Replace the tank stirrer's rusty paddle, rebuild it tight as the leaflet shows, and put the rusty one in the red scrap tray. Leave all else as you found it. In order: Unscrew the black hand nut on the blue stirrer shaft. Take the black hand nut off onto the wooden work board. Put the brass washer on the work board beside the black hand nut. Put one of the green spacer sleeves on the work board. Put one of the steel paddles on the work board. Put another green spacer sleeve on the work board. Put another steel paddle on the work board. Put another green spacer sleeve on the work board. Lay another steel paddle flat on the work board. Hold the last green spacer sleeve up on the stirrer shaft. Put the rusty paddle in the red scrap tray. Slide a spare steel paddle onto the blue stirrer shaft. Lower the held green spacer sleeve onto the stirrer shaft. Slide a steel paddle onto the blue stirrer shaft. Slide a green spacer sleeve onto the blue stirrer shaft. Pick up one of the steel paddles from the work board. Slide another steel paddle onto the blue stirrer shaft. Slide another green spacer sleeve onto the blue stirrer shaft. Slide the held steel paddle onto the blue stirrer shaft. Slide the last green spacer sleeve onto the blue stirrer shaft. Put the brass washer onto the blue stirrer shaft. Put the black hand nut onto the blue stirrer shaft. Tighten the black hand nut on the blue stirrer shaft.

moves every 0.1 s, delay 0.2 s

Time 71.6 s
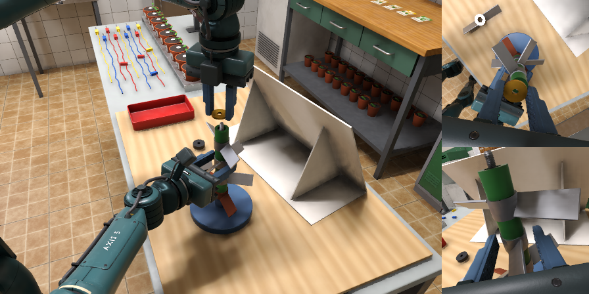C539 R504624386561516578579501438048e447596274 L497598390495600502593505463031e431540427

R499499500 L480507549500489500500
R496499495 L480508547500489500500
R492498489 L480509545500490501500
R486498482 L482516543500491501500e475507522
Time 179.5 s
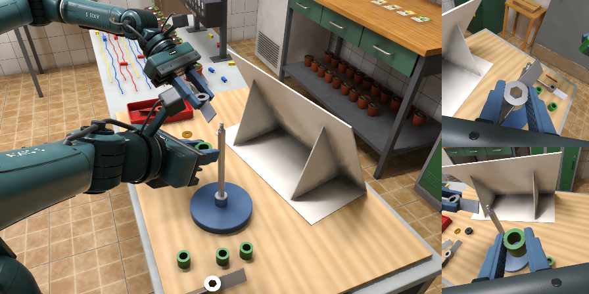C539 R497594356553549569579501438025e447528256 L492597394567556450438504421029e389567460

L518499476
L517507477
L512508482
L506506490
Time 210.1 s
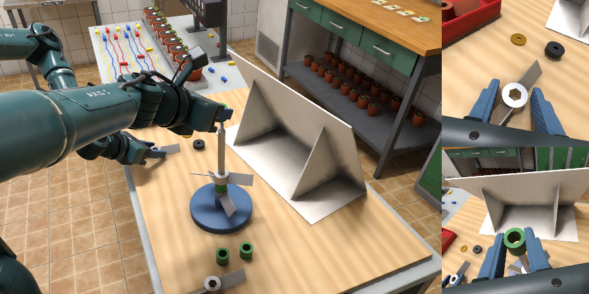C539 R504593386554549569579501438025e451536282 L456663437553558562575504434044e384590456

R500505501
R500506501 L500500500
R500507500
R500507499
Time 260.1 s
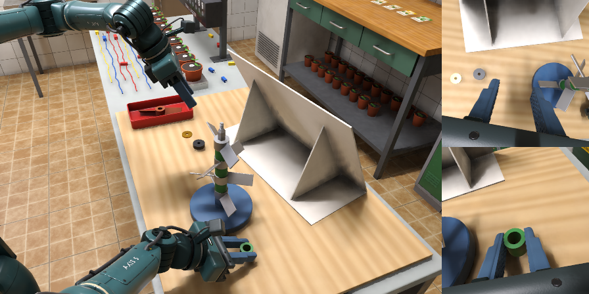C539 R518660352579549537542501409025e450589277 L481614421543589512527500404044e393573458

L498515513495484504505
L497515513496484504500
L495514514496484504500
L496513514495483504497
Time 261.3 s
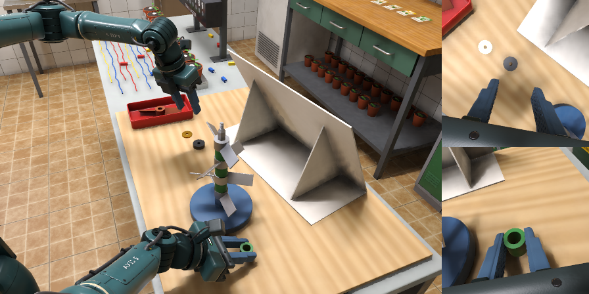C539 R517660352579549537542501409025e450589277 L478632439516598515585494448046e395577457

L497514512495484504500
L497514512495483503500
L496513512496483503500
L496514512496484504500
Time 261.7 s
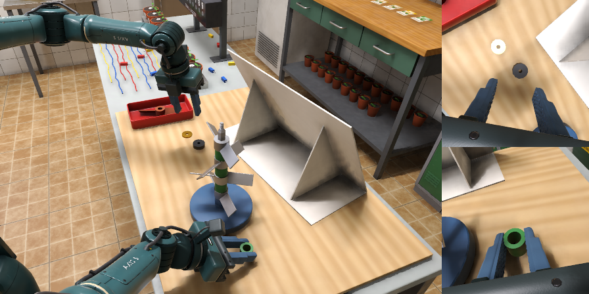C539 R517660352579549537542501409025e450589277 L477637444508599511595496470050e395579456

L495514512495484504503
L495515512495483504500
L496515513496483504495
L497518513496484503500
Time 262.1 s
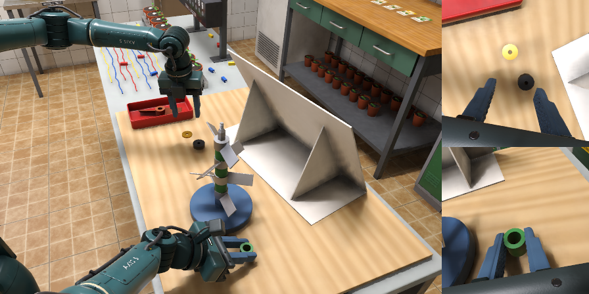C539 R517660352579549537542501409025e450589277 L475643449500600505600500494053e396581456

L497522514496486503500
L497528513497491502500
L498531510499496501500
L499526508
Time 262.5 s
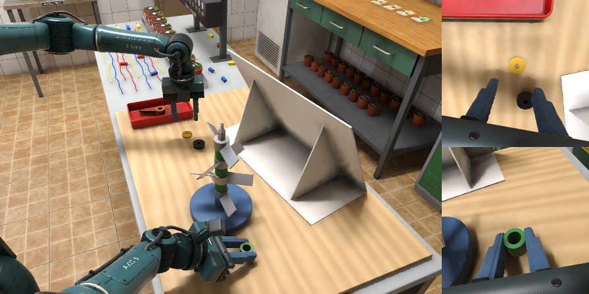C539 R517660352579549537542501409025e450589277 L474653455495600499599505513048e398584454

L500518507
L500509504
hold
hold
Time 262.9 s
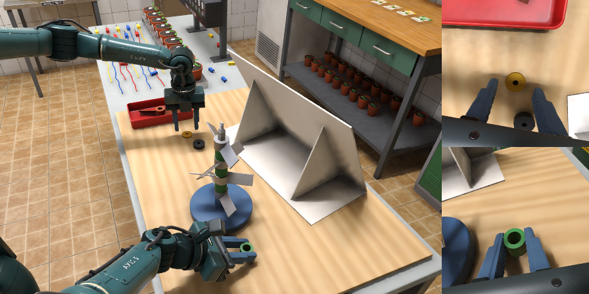C539 R517660352579549537542501409025e450589277 L474661458495600499599505514048e399587452

hold
L501500499500500500494
L502501499
L502502499
L501504500
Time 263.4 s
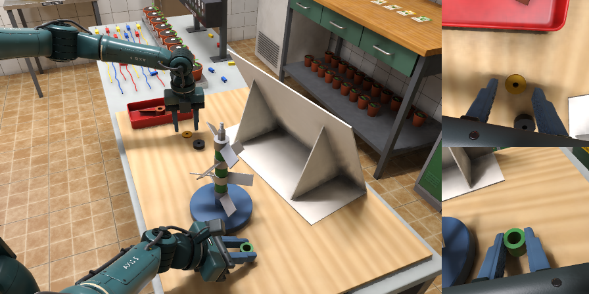C539 R517660352579549537542501409025e450589277 L474661458495600499599505514042e400587452

L501506500
L501508500
L501508500
L500507500
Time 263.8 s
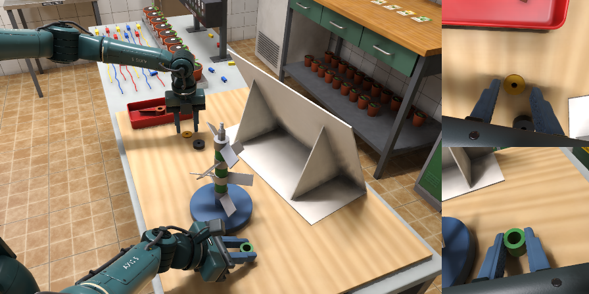C539 R517660352579549537542501409025e450589277 L475663457495600499599505514042e400588451

L500505500
L500503500
hold
hold
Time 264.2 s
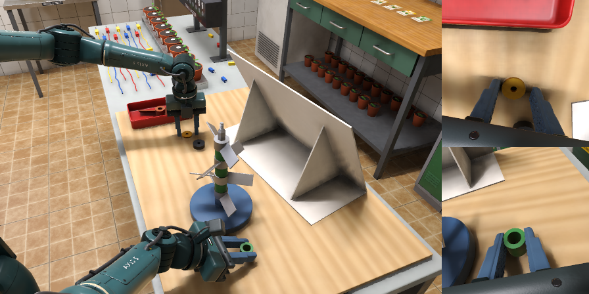C539 R517660352579549537542501409025e450589277 L475666457495600499599505514042e401589451

hold
L499501500
L498501500500500500496
hold
hold
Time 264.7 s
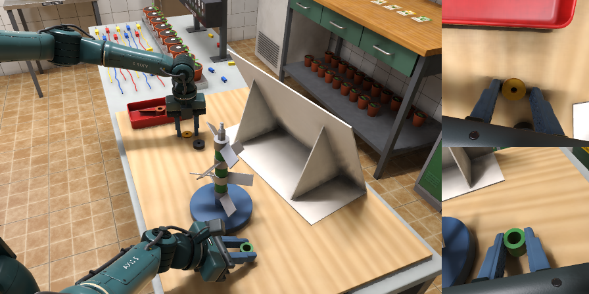C539 R517660352579549537542501409025e450589277 L475666457495600499599505514040e401589451

L500501500500500500462
hold
hold
hold
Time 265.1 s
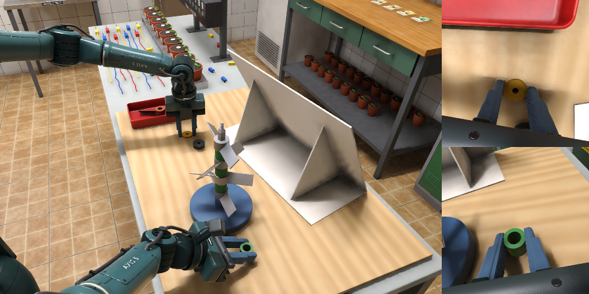C539 R517660352579549537542501409025e450589277 L474666457495600499599505514031e400589451

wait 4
R500492501
R501482501
R500472501
R497466500500499500500
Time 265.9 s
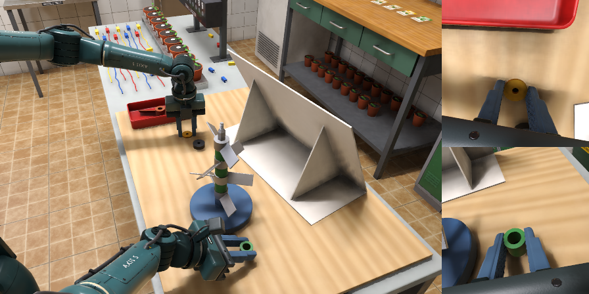C539 R518657353579549537542501409025e451587276 L474666457495600499599505514031e401589451

R494463501500497500500
R492462500500496500500
R489463500500494500500
R486463500500492500500e504468482
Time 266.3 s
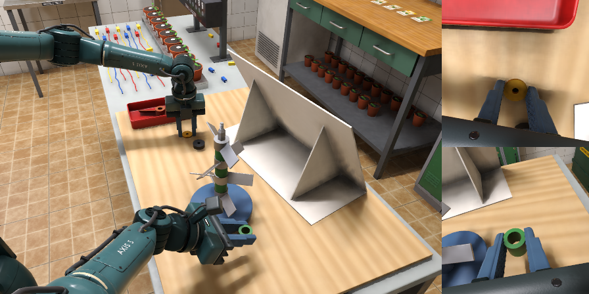C539 R515640353578549540546501411025e454577270 L474666457495600499599505514031e400589451

R485463499500491500500 Le500497501
R485462499500491500500
R486463500500491500500
R486464503500491500500
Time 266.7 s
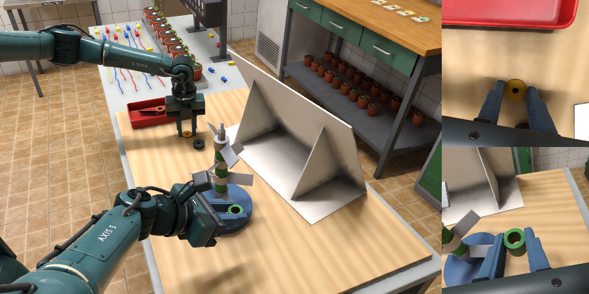C539 R508624353572548550557501418025e455563263 L474666457495600499599505514031e401588451

R488464508500491500500
R489464513500492500500
R491466520500492500500
R491468526500491500500
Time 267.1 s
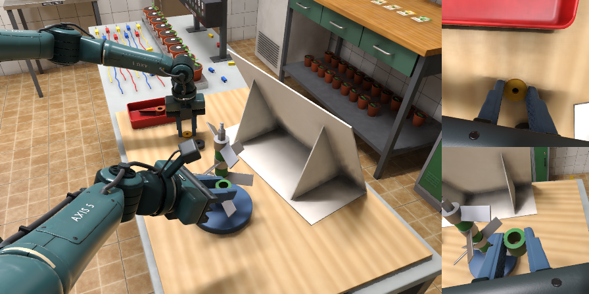C539 R504611356566548557565501424025e454551259 L474666457495600499599505514031e401588451

R494470528500492500500
R495472528500492500500
R496474529500492500500
R497478531500493500500
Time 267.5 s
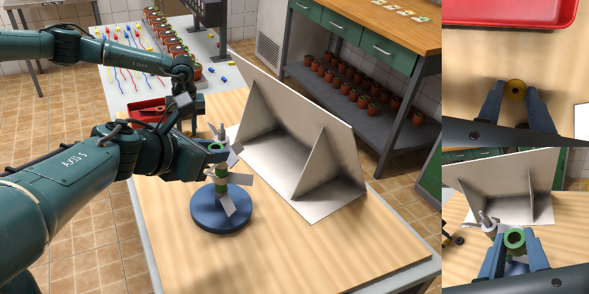C539 R501598367559548565574501433025e452540265 L474666457495600499599505514031e401588451

R503487534500495500500
R509497534
R509502527
R506503517
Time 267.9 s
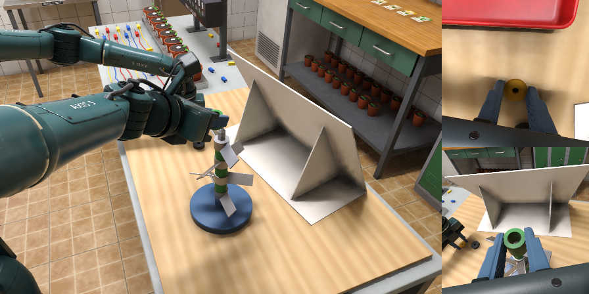C539 R503592383554549569579501438025e451535278 L474666457495600499599505514031e401588451

R503504508
R502505502
R500506500
R500507500
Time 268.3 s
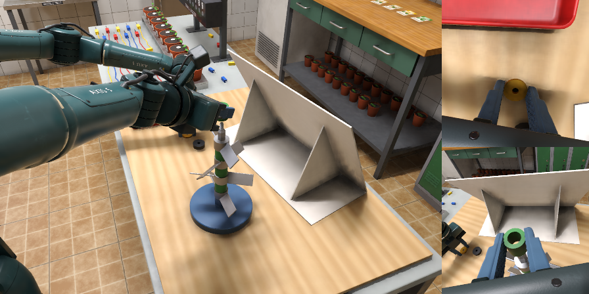C539 R504594386554549569579501438025e450536283 L474666457495600499599505514031e401588451

R500507500
R500507500
R501506500
R501507500
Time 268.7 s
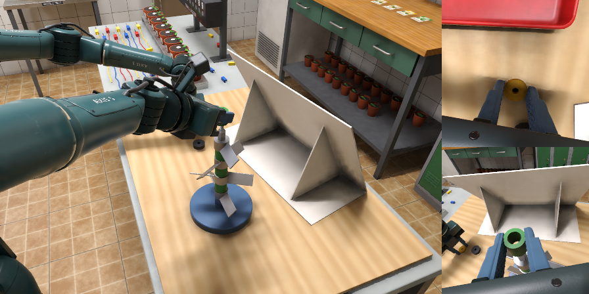C539 R504596386554548569579501438025e451539283 L474666457495600499599505514031e401588451

R501507500
R500506500
R500504500
R500503501
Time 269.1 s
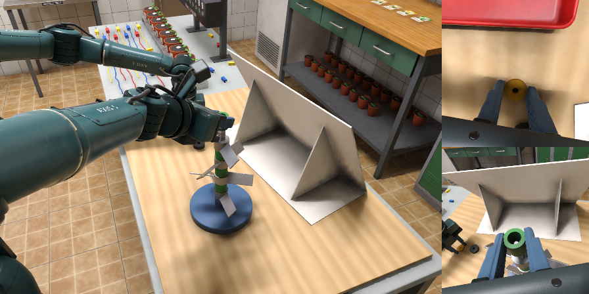C539 R504599386554548569579501438025e452541283 L474666457495600499599505514031e401588451

hold
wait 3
R500500501
R500502501
R500503501
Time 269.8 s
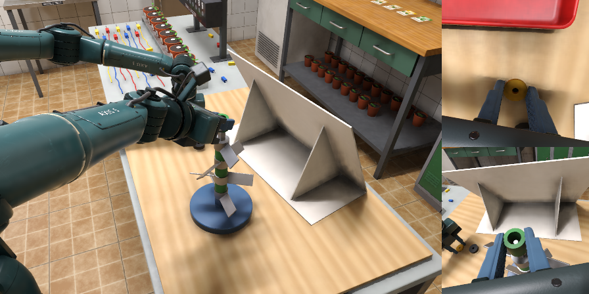C539 R504600386554548569579501438025e452542283 L474666457495600499599505514031e401588451

R500506501
R500507501
R500509500
R500510500
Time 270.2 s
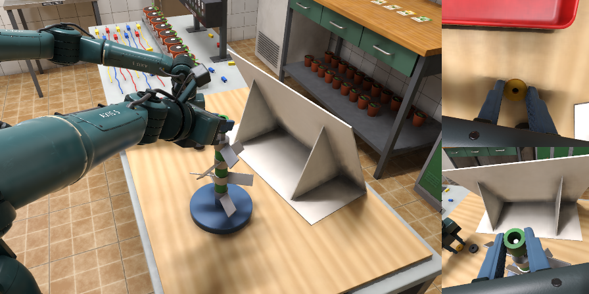C539 R504601387554549569579501438025e453544283 L474666457495600499599505514031e401588451

R500509500
R500507500
R499505500
R500503500
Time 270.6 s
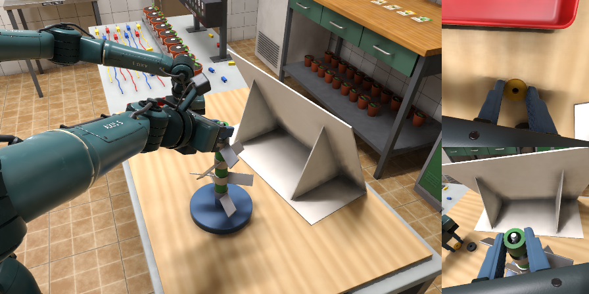C539 R504605387554548569579501438025e453547283 L474666457495600499599505514031e401588451

R500502500
hold
hold
R500501500500500500523
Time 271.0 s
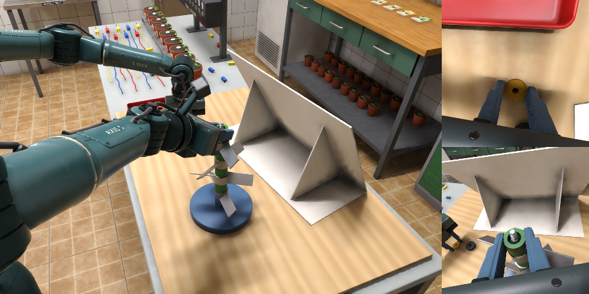C539 R504606387554548569579501438025e453548283 L474666457495600499599505514031e401588451

hold
hold
hold
hold
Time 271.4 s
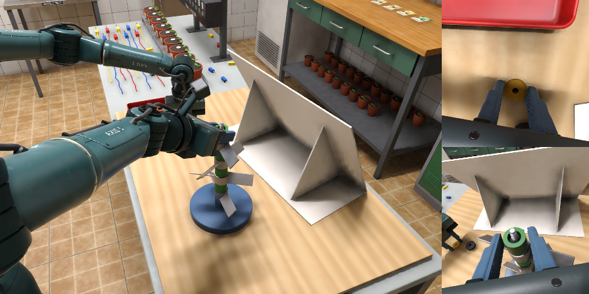C539 R504606386554548569579501438048e454548283 L474666457495600499599505514031e401588451

hold
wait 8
R497499497
R494497493
R491495488501500499500
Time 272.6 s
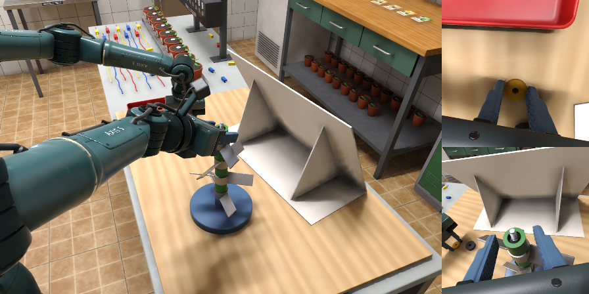C539 R503606386554548569579501438048e454548283 L474666457495600499599505514031e401588451

R489494484502500499500
R487494483502500499500
R488494484503500498500
R490502487504500497500
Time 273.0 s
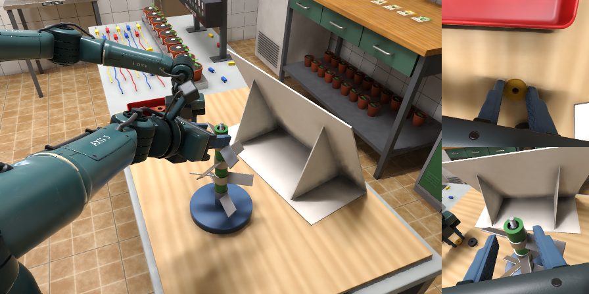C539 R499604380555546570579501438048e454548274 L474666457495600499599505514031e401588451

R493510489505500496500
R496516494506500495500
R498520499507500494500
R500522501507500494500
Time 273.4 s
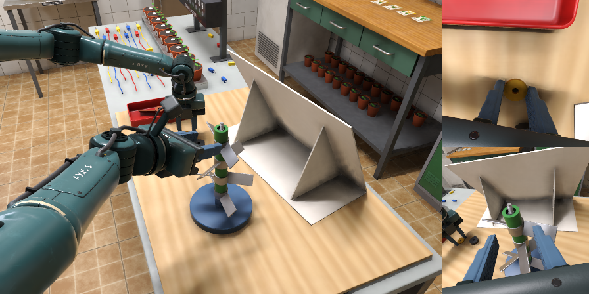C539 R495606375557538573579501438048e455558266 L474666457495600499599505514031e401588451

R501523501507500494500
R501522500507500494500
R500523500507500494500
R502520503507500495500
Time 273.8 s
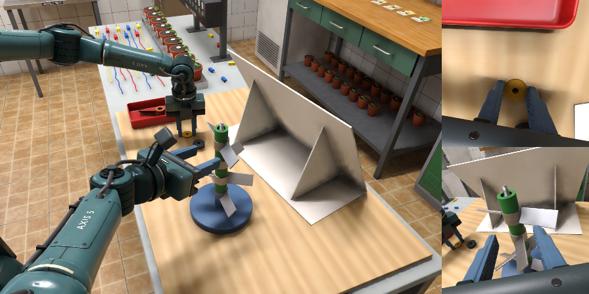C539 R495615376560526576579500438048e454577264 L474666457495600499599505514031e401588451

R505518507506500496500
R509512513
R512507518
R515504519
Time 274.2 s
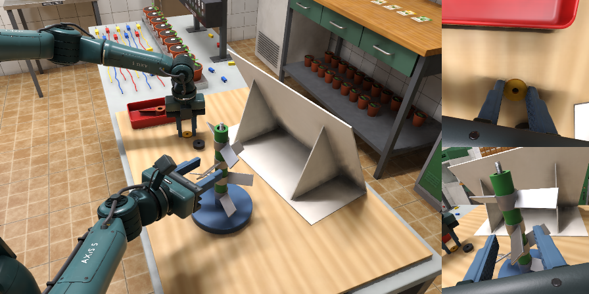C539 R497623378561516578579500438048e450590266 L474666457495600499599505514031e401588451

R515505517
R511504512
R507502507
R503500503
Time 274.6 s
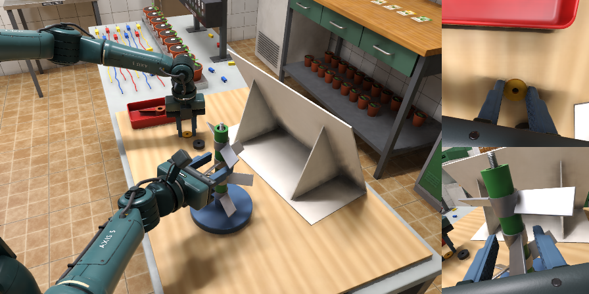C539 R503624385561516578579500438048e450592274 L474666457495600499599505514031e401588451

R501500501
hold
hold
R500500501500500500496
R500499501500500500492
